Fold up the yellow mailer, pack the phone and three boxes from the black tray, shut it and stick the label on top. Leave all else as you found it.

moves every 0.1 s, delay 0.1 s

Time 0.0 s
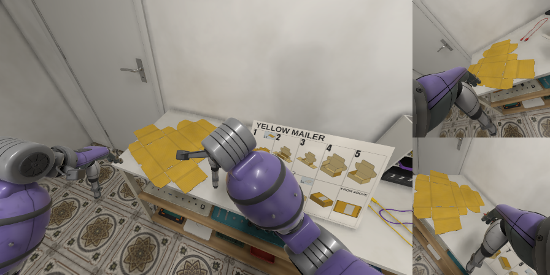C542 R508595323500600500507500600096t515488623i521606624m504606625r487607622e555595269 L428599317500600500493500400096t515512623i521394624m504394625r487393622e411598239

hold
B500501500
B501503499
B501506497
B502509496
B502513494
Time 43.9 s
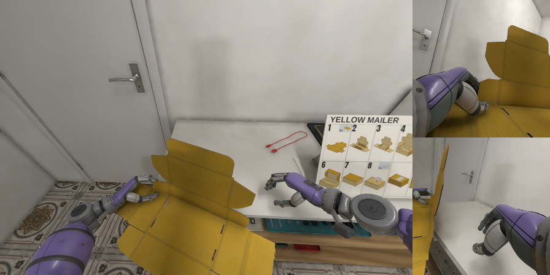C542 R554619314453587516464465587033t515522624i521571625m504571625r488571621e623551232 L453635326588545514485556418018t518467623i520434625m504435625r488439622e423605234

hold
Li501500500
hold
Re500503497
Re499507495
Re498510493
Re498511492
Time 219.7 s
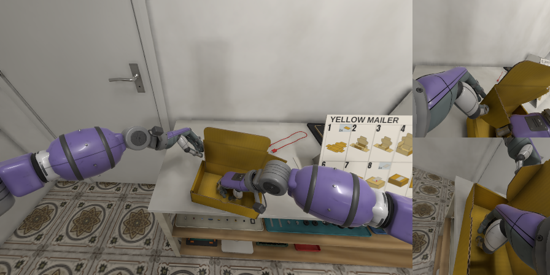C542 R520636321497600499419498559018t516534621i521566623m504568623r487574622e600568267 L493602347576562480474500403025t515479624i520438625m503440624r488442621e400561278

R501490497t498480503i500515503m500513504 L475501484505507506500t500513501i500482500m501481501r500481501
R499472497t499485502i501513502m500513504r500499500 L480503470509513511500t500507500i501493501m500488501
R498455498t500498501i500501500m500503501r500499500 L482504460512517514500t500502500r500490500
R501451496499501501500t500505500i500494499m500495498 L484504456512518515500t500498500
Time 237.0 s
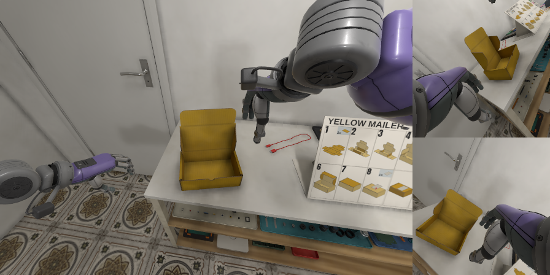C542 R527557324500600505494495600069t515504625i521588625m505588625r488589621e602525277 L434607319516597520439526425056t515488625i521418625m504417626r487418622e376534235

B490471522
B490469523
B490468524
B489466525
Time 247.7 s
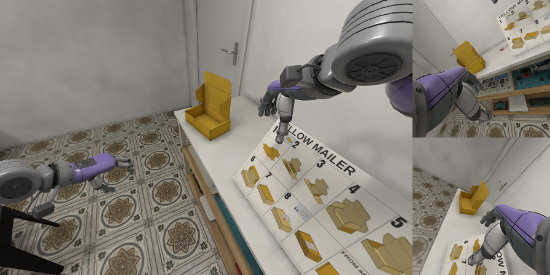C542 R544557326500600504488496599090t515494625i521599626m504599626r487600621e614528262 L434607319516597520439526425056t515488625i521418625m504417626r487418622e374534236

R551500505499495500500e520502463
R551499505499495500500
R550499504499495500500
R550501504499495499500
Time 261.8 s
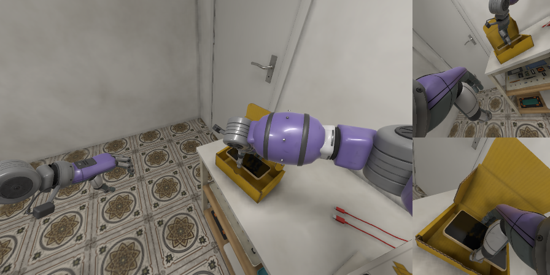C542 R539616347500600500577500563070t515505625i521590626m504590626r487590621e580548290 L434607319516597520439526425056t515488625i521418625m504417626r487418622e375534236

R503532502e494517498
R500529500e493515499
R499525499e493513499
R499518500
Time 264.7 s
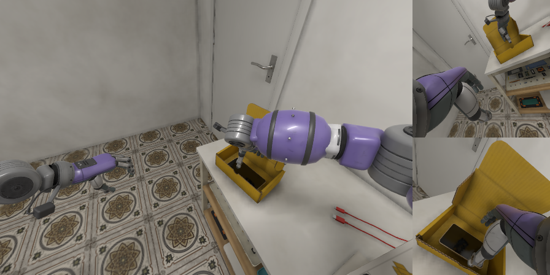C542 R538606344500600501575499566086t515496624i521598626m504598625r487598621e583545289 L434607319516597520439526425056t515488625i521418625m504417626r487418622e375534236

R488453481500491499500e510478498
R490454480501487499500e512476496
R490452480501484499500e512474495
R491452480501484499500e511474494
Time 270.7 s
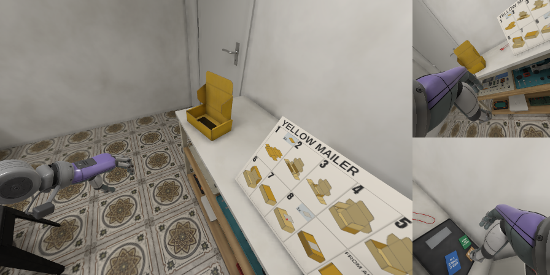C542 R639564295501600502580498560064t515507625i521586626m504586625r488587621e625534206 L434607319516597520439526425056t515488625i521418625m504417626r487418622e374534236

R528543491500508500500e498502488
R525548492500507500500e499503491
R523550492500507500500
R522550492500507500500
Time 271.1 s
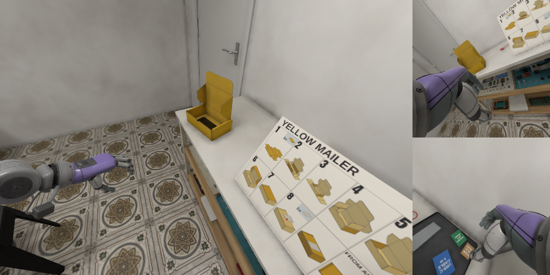C542 R650584291500600501586499550064t515507625i521586626m504586625r488587621e625535202 L434607319516597520439526425056t515488625i521418625m504417626r487418622e374534236

R523551491500507500500
R523550492500508500500
R522548493500507500500
R513528497500504500500
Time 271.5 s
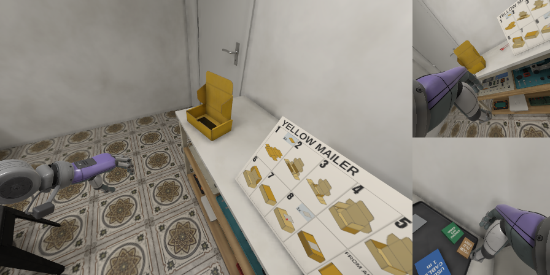C542 R660605287500600500591500541064t515507625i521586626m504586625r488587621e625534205 L434607319516597520439526425056t515488625i521418625m504417626r487418622e374534236

R504510499
hold
R499500500
R500503500t500498500i500503500m500502500r500502500
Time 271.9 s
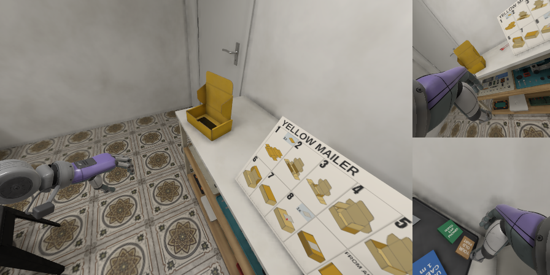C542 R661608287500600500592500540064t515507625i521586626m504586625r488587621e626534206 L434607319516597520439526425056t515488625i521418625m504417626r487418622e375534236

R500514501500501500500
R500525502t500498500m500502500
R501530502500501500500
R501531502500501500500
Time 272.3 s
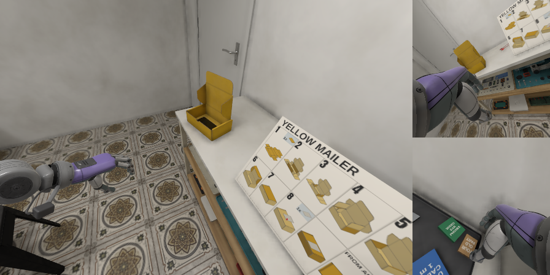C542 R661617288500600500592500539068t515506625i521589626m504588625r487589621e626535211 L434607319516597520439526425056t515488625i521418625m504417626r487418622e375534236

R500529502500502500500
R500528501
R500522500
R500518500
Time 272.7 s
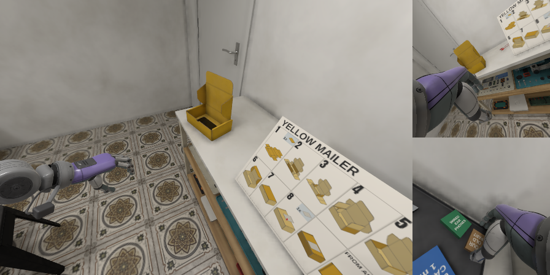C542 R661628288500600500593500537068t515505625i521589626m504588625r487589621e627537218 L434607319516597520439526425056t515488625i521418625m504417626r487418622e374534236

R500516500
R500515500
R500509500
hold
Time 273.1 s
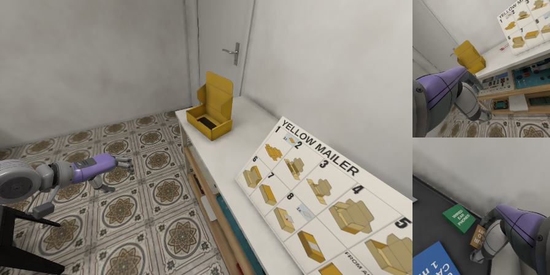C542 R661634288500600500593500537068t515505625i521589626m504588625r487589621e626538222 L434607319516597520439526425056t515488625i521418625m504417626r487418622e374534236

hold
Rt500502500m500497500r500497500
Rt500507500i500494500m500492500r500491500
Rt500511500i500490500m500488500r500488500
Rt500511500i500490500m500493500r500494500
Rt500499500i500499500m500499500r500500501
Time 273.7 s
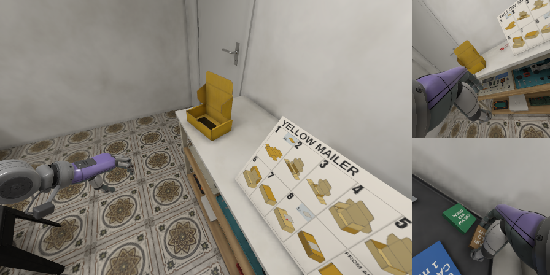C542 R661634288500600500593500537055t515511625i521582626m504581626r487580622e626538222 L434607319516597520439526425056t515488625i521418625m504417626r487418622e374534236

Rt500507499m500499499r500499500
Rt500515498i500497499m500496499
Rt501521497i500492499m500494499r500497499
Rt500518498i500491499r500496499
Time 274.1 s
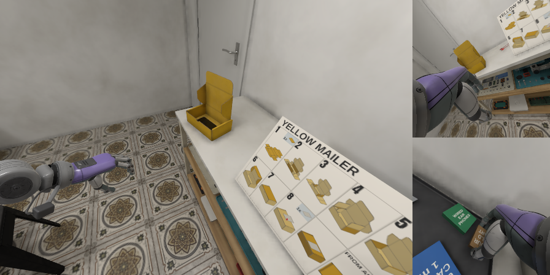C542 R661634288500600500593500537054t516513624i521582626m504581625r487581622e626538222 L434607319516597520439526425056t515488625i521418625m504417626r487418622e374534236

Rt500520497i500488499m500490498
Rt499520497
hold
Rt499521497
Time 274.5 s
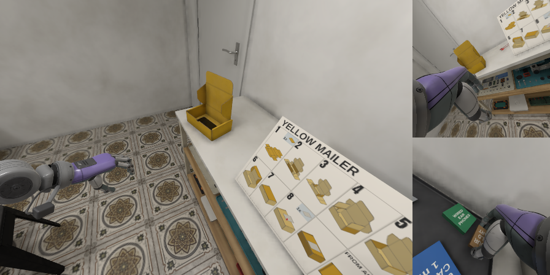C542 R661634288500600500593500537053t516513624i521581626m504580625r487580621e626538222 L434607319516597520439526425056t515488625i521418625m504417626r487418622e374534236

R500498500
R500490500
R500479500
R499471499
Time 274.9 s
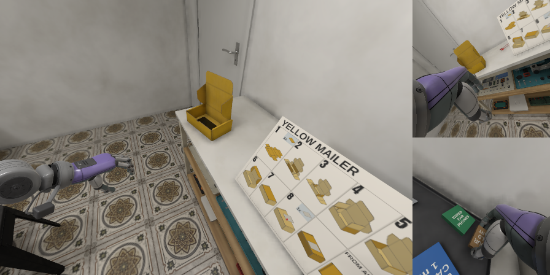C542 R661630288500600500593500537053t516513625i521581626m504580625r487580621e626537219 L434607319516597520439526425056t515488625i521418625m504417626r487418622e374534236

R498467499
R497462499e498498476 Le500499500
R497457498
R496457498
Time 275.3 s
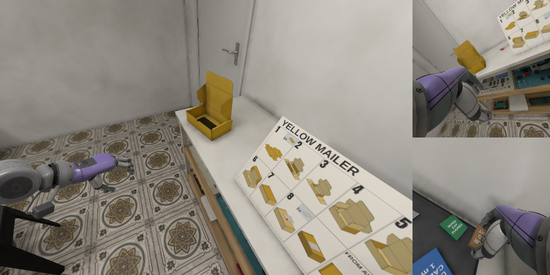C542 R660613287500600500593500537053t516513625i521581626m504580625r487580621e626535209 L434607319516597520439526425056t515488625i521418625m504417626r487418622e374533236

R496459498500500500500
R497475500
hold
R500500500
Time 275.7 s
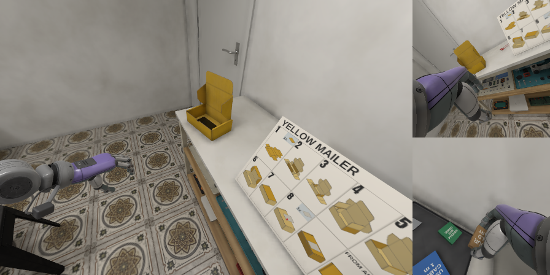C542 R659602287500600500593500537053t516513625i521581626m504580625r487580621e625535205 L434607319516597520439526425056t515488625i521418625m504417626r487418622e375533236

hold
R500496500t498521497i500490499m501491499r501497500
R499475500
R497452500e499501492
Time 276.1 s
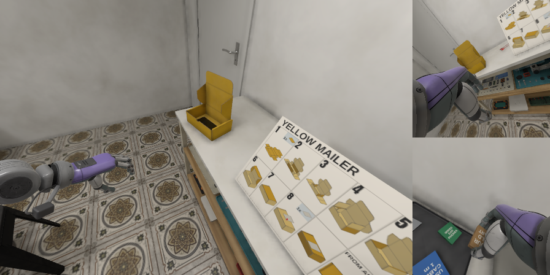C542 R659597287500600500593500537053t515513625i521581626m504580626r488580622e625534203 L434607319516597520439526425056t515488625i521418625m504417626r487418622e374533236

R496442499e498502493
R496441499e501502499
R494442500
R491449501499498500500
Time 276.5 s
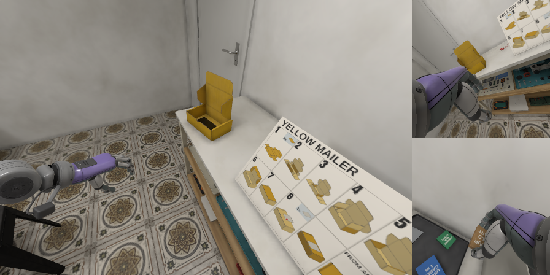C542 R657576287500600501593499537053t514513624i521581626m504580626r488580622e624535202 L434607319516597520439526425056t515488625i521418625m504417626r487418622e375534237

R483456504499496500500t501522497m500491498
R474465506500495500500
R464475510500494500500
R456483514500492500500
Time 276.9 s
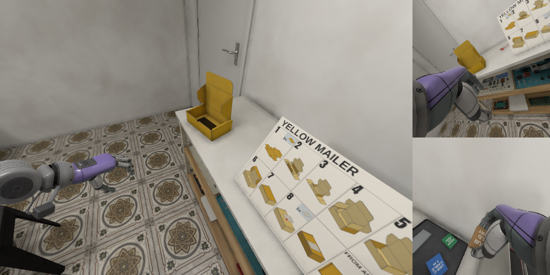C542 R646557289501600501590499543053t515513625i521581626m504580626r488580622e625534206 L434607319516597520439526425056t515488625i521418625m504417626r487418622e375534237

R449492516500490500500
R444498517500488500500
R443501518500488500500
R444502518500489500500
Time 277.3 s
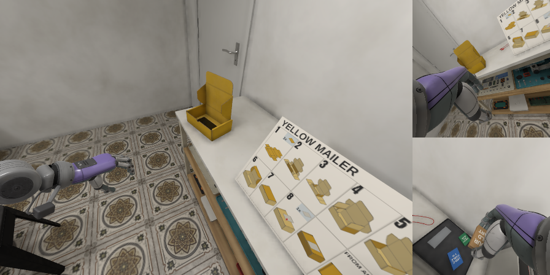C542 R623555296501600501582498558053t515513625i521581626m504580626r488580622e626531213 L434607319516597520439526425056t515488625i521418625m504417626r487418622e375534237

R444503518501488500500
R445502518501488500500
R444502518500488501500
R442502518500488501500e495490543 Le500501500
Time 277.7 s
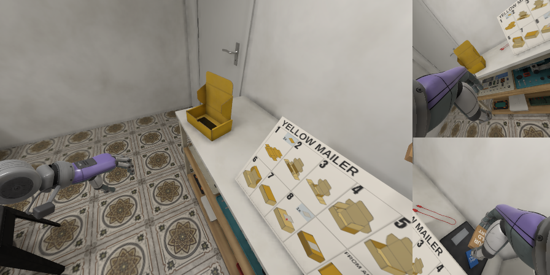C542 R598556304502600502570497571053t515513625i521581626m504580626r488580622e626529228 L434607319516597520439526425056t515488625i521418625m504417626r487418622e375534237

R442501518501489500500e490487545
R443499517501489500500
R443500517500488500500
R443500518500488500500
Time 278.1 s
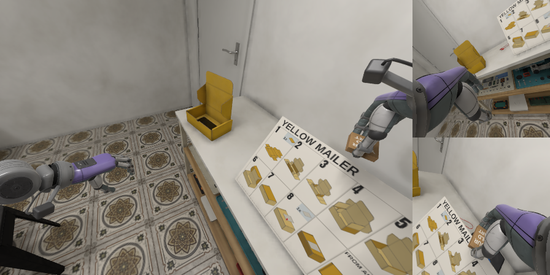C542 R574556311502600503557496582053t515513625i521581626m504580626r488580622e621524248 L434607319516597520439526425056t515488625i521418625m504417626r487418622e375534236

R443501518501488500500e475490547
R442501519501488500500e471489546
R442501518501488500500e466492545
R442501518501488500500t502522497i499490499r500497500e464494542
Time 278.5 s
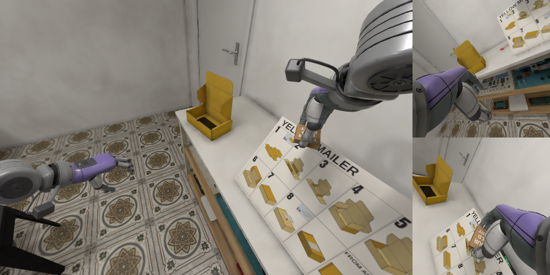C542 R549556319502600504542495591053t515513625i521581626m504580626r488580622e608520269 L434607319516597520439526425056t515488625i521418625m504417626r487418622e375534236

R443501517500488500500e462495538
R446500516501489500500e463495532
R467501510501493500500e477497519
R490500503
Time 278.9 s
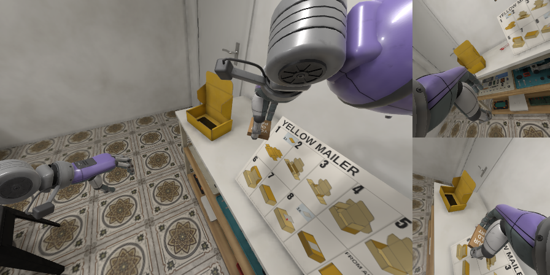C542 R528557325502600505528495596053t516513625i521581625m504580626r488580622e594517282 L434607319516597520439526425056t515488625i521418625m504417626r487418622e375533236

R501500500t499522496m501491498r500497500
R502500500500500501500
B501500500
B505503500
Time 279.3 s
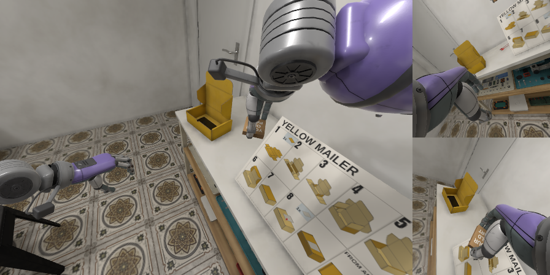C542 R527557325501600505527495596053t516513625i521581625m504580626r487580622e594518282 L434607319516597520439526425056t515488625i521418625m504417626r487418622e374534236

B512508500
B522513500
B531518500
B539523500
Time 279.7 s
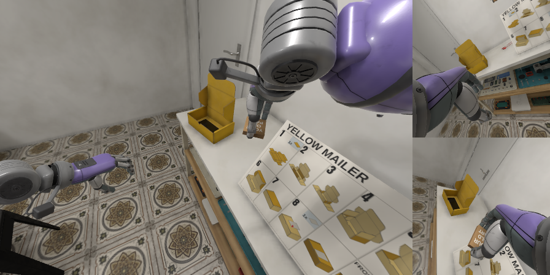C542 R528556325501600505527494596053t516513625i521581625m504580626r487580622e594518282 L434607319516597520439526425056t515488625i521418625m504417626r487418622e374534237

B544527500
B550530500
B554532500
B558534500
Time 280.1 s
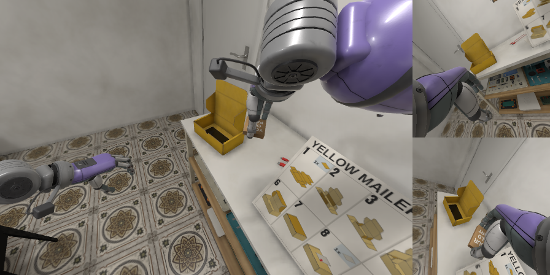C542 R528556325501600505527494596053t516513625i521581625m504580626r487580622e594518282 L434607319516597520439526425056t515488625i521418625m504417626r487418622e374534237

B558534500
B558534500
Rt498521496i500490499 B557534500
B553532500
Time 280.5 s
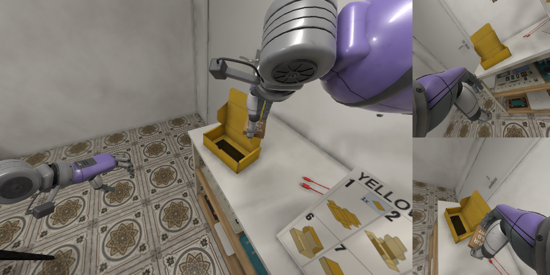C542 R528557325501600505527495596053t516513624i521581625m504580626r487580622e594518282 L434607319516597520439526425056t515488625i521418625m504417626r487418622e374534236

B548528500
B543525500
B536521500
R500500499 B528517500
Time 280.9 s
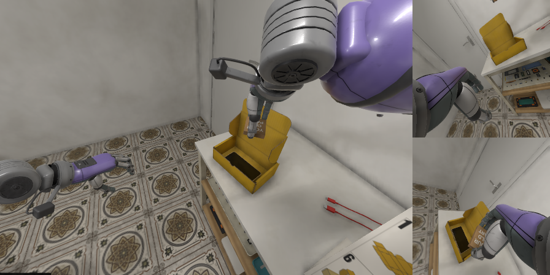C542 R528557325501600505527495596053t515513624i521580625m504580626r487580622e594517281 L434607319516597520439525425056t515488625i521418625m504417626r487418622e375534236

B519512500
B510506500
hold
hold
